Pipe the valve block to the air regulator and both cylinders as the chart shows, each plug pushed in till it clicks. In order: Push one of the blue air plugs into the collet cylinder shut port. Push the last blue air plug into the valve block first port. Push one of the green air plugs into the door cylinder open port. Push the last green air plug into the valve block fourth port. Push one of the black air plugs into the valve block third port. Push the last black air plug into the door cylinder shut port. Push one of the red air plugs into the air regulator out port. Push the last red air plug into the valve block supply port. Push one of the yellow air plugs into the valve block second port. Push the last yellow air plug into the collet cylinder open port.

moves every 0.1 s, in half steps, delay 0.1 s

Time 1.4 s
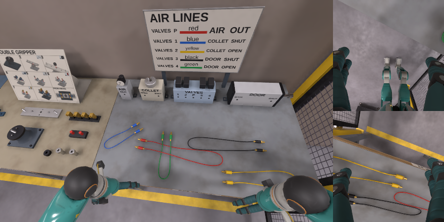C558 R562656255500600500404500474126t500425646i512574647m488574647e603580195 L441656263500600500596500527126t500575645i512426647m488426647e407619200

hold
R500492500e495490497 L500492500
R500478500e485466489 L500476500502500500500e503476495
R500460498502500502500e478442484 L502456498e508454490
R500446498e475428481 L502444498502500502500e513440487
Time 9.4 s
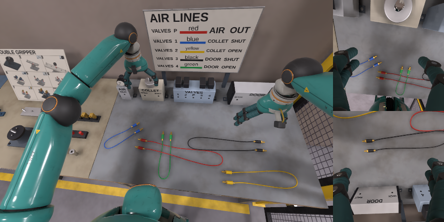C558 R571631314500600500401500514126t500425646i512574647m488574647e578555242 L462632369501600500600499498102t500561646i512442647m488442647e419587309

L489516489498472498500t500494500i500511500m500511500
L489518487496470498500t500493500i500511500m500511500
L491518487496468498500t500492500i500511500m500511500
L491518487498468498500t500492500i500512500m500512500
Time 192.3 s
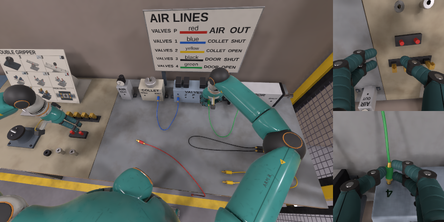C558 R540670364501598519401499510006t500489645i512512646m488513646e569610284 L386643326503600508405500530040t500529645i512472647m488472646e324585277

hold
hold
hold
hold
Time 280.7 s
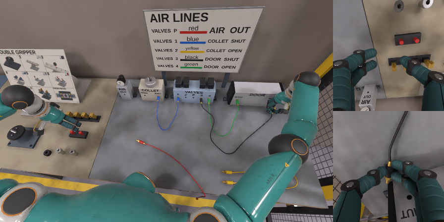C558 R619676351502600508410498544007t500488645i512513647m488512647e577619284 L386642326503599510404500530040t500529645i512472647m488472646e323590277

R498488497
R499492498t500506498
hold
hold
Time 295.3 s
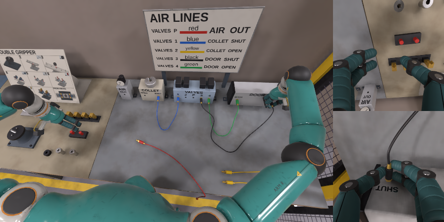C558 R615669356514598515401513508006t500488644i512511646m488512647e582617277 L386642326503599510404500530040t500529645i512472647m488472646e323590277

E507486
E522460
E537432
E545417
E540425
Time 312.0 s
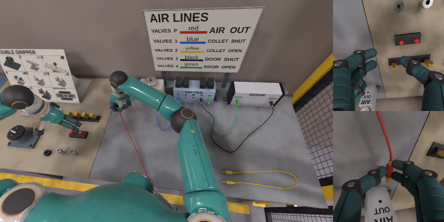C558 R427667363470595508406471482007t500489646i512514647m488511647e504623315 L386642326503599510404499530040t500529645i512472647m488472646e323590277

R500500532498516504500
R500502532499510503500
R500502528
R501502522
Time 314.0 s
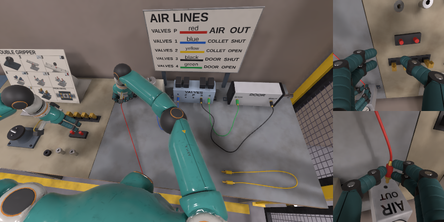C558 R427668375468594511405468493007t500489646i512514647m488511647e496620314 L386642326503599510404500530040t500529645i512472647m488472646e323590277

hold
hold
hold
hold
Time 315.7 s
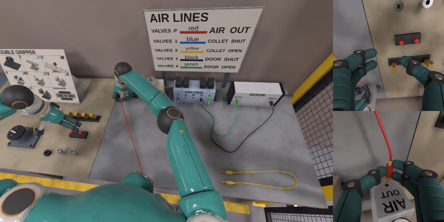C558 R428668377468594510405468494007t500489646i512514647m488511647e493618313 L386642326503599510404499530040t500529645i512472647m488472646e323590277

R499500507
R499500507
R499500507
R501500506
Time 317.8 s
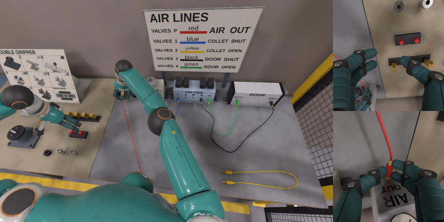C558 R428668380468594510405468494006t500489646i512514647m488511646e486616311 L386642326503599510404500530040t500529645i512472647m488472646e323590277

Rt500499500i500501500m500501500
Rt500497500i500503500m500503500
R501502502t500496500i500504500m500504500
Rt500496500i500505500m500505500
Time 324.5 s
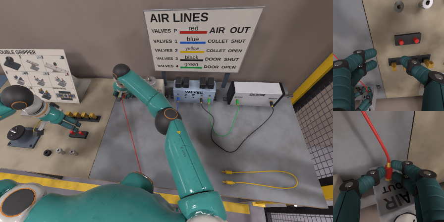C558 R427669381471594519405469508006t500488645i512511646m488511647e491618313 L386642326503599510404499530040t500529645i512472647m488472646e323590277

R502502496
hold
R501502497
hold
hold
R500500500500500500500
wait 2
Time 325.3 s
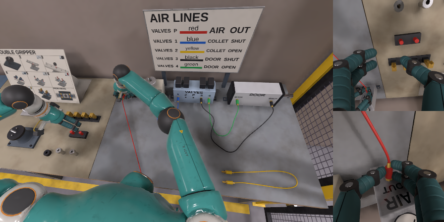C558 R427669381471593520405469508006t500488645i512511646m488512647e493619313 L385642326503599510404500530040t500529645i512472647m488472646e323590277

hold
Rt500515493i500488495m500486494
Rt500503499i500498499m500497499
Rt500499500i500501500m500501500
Rt500498500i500502500m500502500
Rt500497500i500503500m500503500
Rt500494500i500506500m500507500
Rt500491500i500508500m500508499
Rt500494500i500506500m500506499
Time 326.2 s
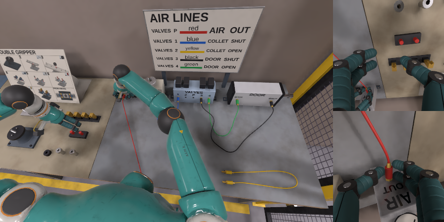C558 R427669381471593520405469508015t500484645i512515646m488516647e494619313 L386642326503599510404500530040t500529645i512472647m488472646e323590277

hold
Rm500501500
R501500497
R500502491
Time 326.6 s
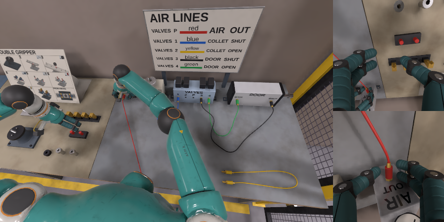C558 R427669381471593520405469508026t500478645i512521646m488521646e494619313 L386642326503599510404500530040t500529645i512472647m488472646e323590277

R498506485499498498500
R499506478498494497500
R499506473497490495500
R498506471496484493500
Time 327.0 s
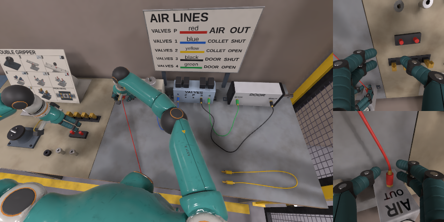C558 R427670377472594519405470506026t500478645i512521647m488522647e496620314 L386642326503599510404500530040t500529645i512472647m488472646e323590277

R499508473495480491500
R500508472494478490500
R501508474494478490500
R503510473494478490500
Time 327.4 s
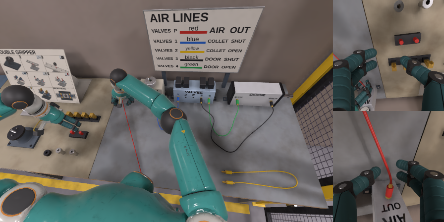C558 R427672371477597510403478490026t500478645i512521647m488522647e495620314 L385642326503599510404500530040t500529645i512472647m488472646e323590277

R505510472494478490500
R506510474495478491500
R508510474495478491500
R511510475495480491500
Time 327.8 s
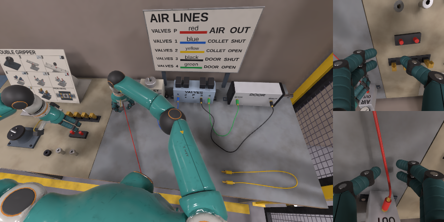C558 R429674364482598503405484475026t500478645i512521647m488522647e495621313 L386642326503599510404500530040t500529645i512472647m488472646e323590277

R509510476496484493500
R508508482
R505506488
hold
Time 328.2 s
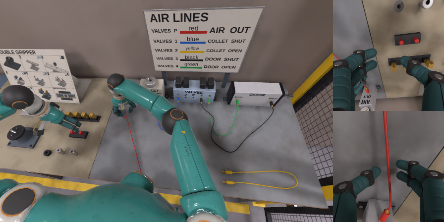C558 R430676361485599501406486468026t500478645i512521647m488522647e497622314 L386642326503599510404500530040t500529645i512472647m488472646e323590277

hold
Rt500502500i500498500m500497500
Rt500504500i500495500m500495500
Rt500504500m500495500
Rt500504500i500495500m500495500
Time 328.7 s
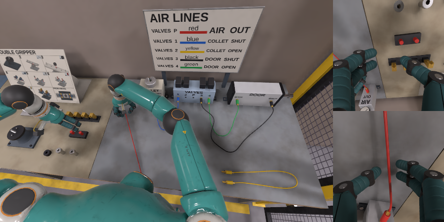C558 R430676360485599500406486469021t500480645i512519647m488519647e498622314 L386642326503599510404500530040t500529645i512472647m488472646e323590277

Rt500504500i500495500m500495500
Rt500504500i500495500m500495500
Rt500504500i500495500m500495500
Rt500504500i500495500m500495500
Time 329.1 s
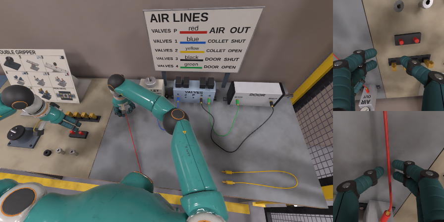C558 R430676360485599500406486469011t500485645i512513647m488513647e498622314 L386642326503599510404500530040t500529645i512472647m488472646e323590277

Rt500504500i500495500m500495500
Rt500504500i500495500m500495500
Rt500504500i500495500m500495500
Rt500504500i500496500m500495500
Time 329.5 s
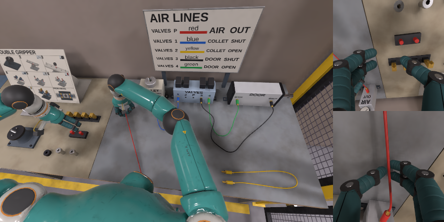C558 R430676360485599500406486469003t500489645i512508647m488509647e498622314 L386642326503599510404500530040t500529645i512472647m488472646e323590277

Rt500504500i500497500
Rt500501499i500498499m500498499
Rt500505498i500495498m500495498
Rt500509496i500492497m500492497
Rt500512495i500490496m500490496
Rt500506498i500495498m500495498
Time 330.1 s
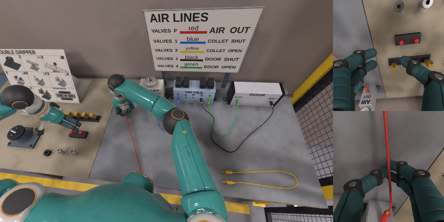C558 R430676360485599500406486469000t500494645i512503647m488503646e498622314 L386642326503599510404500530040t500529645i512472647m488472646e323590277

Rt500501500i500499500m500499500
hold
Ri500499500m500500499
Ri500499499m500499499
Rm500499499
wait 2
Rt500502499
R501500497
R501500495
R504500491499500498500
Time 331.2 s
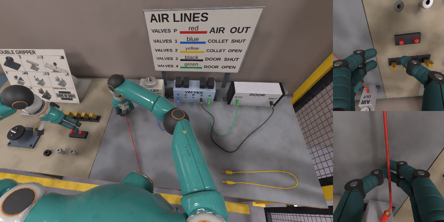C558 R431676360485599501406486469000t500494645i512503646m488503646e498622314 L386642326503599510404500530040t500529645i512472647m488472646e323590277

R503500489
R503500489
R503502489
R505502488497500499500
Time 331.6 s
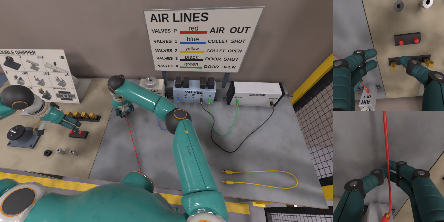C558 R431676357486599500406487469000t500494645i512503646m488503646e500623314 L386642326503599510404500530040t500529645i512472647m488472646e323590277

R505500488
R503498489
R503500489499498498500
R503500489
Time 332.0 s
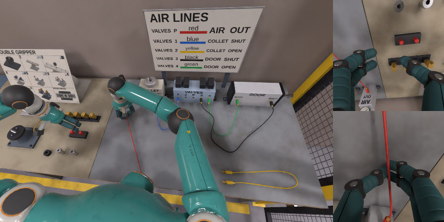C558 R432676355487599499406487468000t500494645i512503646m488503646e502623314 L386642326503599510404500530040t500529645i512472647m488472646e323590277

R503500489
R506500490
R506500490
R504500491499500498500
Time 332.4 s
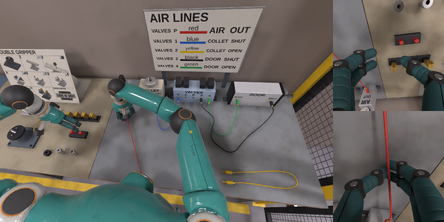C558 R433676353487599499406487468000t500494645i512503646m488503646e504624315 L386642326503599510404500530040t500529645i512472647m488472646e323590277

R503500489
R503500489
R505500488
R506500490499500498500
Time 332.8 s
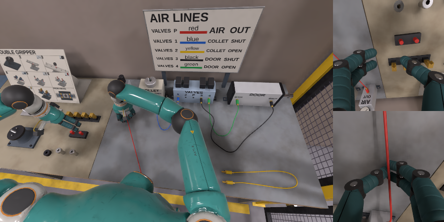C558 R434676350488599498406488468000t500494645i512503646m488503646e506624315 L385642326503599510404500530040t500529645i512472647m488472646e323590277

R504500491
R504500491
R506500490
R506500490497500499500i500497499m500497499
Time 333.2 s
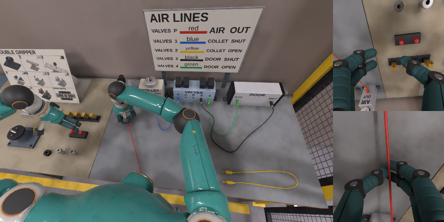C558 R435676348489599498406489468000t500494645i512503646m488503646e508625315 L385642326503599510404500530040t500529645i512472647m488472646e323590277

R503500489t500506498i500494498m500494498
R504500491t500511495i500490496m500490496
R506500490
R506500490
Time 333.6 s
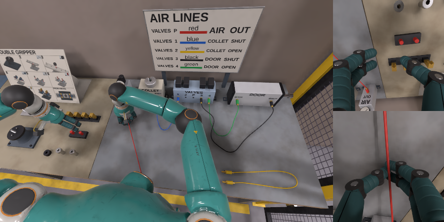C558 R436676346489599497406488468000t500495645i512502646m488502646e509625315 L385642326503599510404500530040t500529645i512472647m488472646e323590277

R506500490499500498500t500511495i500491496m500491496
R506500490
R506500490499498498500
R506500490
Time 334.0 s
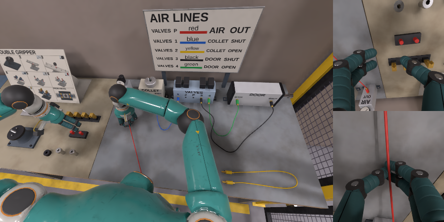C558 R437676344490599497406489468000t500496645i512501646m488501646e511625315 L386642326503599510404500530040t500529645i512472647m488472646e323590277

R504500491t500511494
R504500491
R506500490499500498500
R506500490
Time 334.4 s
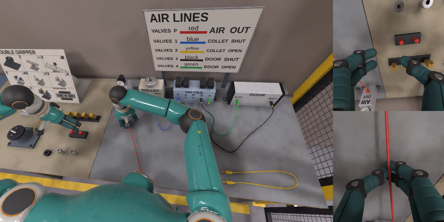C558 R438676342490599496406490468000t500496644i512502646m488501646e512626315 L386642326503599510404500530040t500529645i512472647m488472646e323590277

R506500490
R506500490499500498500
R506498490
R506498490
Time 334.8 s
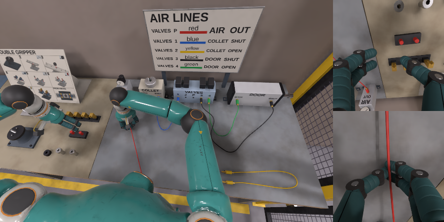C558 R439676339492600496406491468000t500496644i512502646m488501646e514626315 L386642326503599510404500530040t500529645i512472647m488472646e323590277

R507500492
R507500492497500499500
R507500492
R506500490
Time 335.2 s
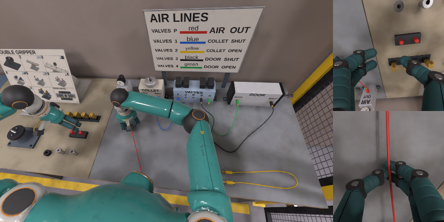C558 R441676337492600495406491468000t500496644i512502646m488501646e515626315 L386642326503599510404500530040t500529645i512472647m488472646e323590277

R506500490
R507500492499500498500
R507500492
R507500492
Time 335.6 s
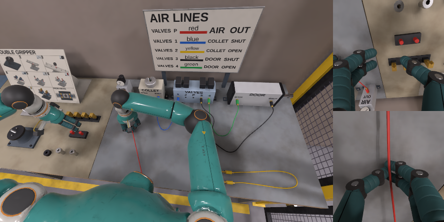C558 R442676335493600494406491468000t500496644i512502646m488501646e517627315 L386642326503599510404500530040t500529645i512472647m488472646e323590277

R507500492499498498500
R507500492
R507500492
R508500491
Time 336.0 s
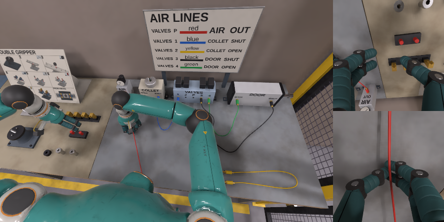C558 R444676333493600494406492467000t500496644i512502646m488501646e518627315 L385642326503599510404500530040t500529645i512472647m488472646e323590277

R508500491499500498500
R507500492
R507500492
R508500491
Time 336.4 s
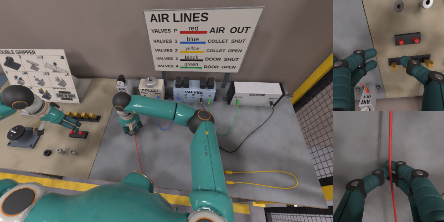C558 R445676331494600494406492467000t500496644i512502646m488501646e520627314 L385642326503599510404500530040t500529645i512472647m488472646e323590277

R509498492499500498500
R507498492
R507500492
R507500492497500499500
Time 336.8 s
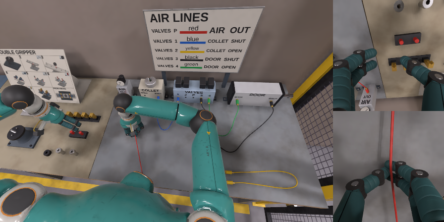C558 R447676329495600493406493467000t500496644i512502646m488501646e522627314 L385642326503599510404500530040t500529645i512472647m488472646e323590277

R509500492
R509500492
R509500492
R508498493499500498500
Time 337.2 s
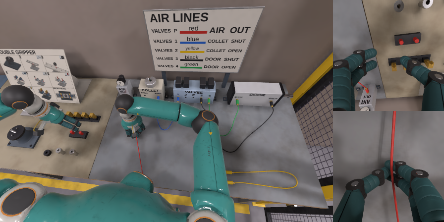C558 R449676328495600492406493467000t500496644i512502646m488501646e523628314 L386642326503599510404500530040t500529645i512472647m488472646e323590277

R508500493
R508500491
R508500491
R509498492499498498500
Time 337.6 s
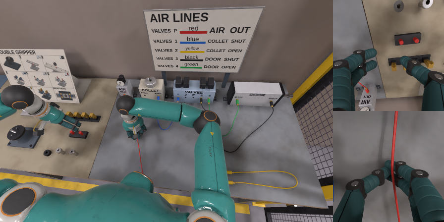C558 R451675326496600492406493467000t500496644i512502646m488501646e525628314 L386642326503599510404500530040t500529645i512472647m488472646e323590277

R509500492
R508500493
R508500493
R510498494
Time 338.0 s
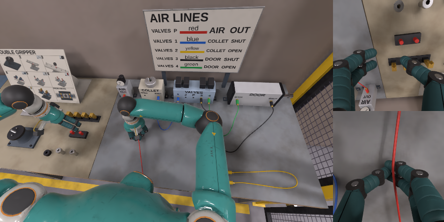C558 R453675325497600492406494466000t500496644i512502646m488501646e527628313 L386642326503599510404500530040t500529645i512472647m488472646e323590277

R510500494499500498500e505508497
R509500492
R509500492
R510498494
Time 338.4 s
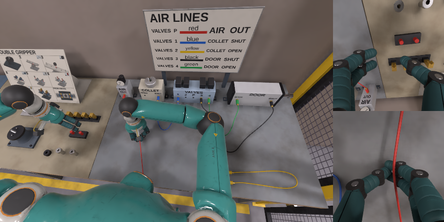C558 R455675323497600491406495466000t500496644i512502646m488502646e528629313 L385642326503599510404500530040t500529645i512472647m488472646e323590277

R510498494497500499500
R509500492
R508500493
R509498492
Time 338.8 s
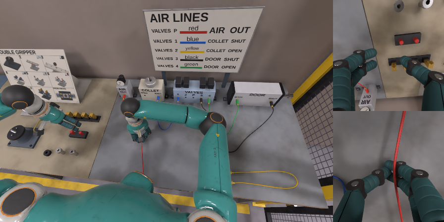C558 R457675322498599490406495467000t500496644i512502646m488502646e530629312 L385642326503599510404500530040t500529645i512472647m488472646e323590277

R509498492499500498500
R510500494
R510500494
R510498494e512488500
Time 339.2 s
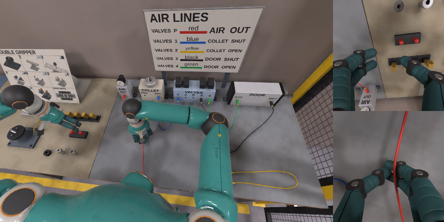C558 R458675321499599490406495467000t500496644i512502646m488502646e531629312 L385642326503599510404500530040t500529645i512472647m488472646e323590277

R509498492499498498500e510484501
R509498492e509486500
R509500492e511490499
R510500494e511490499
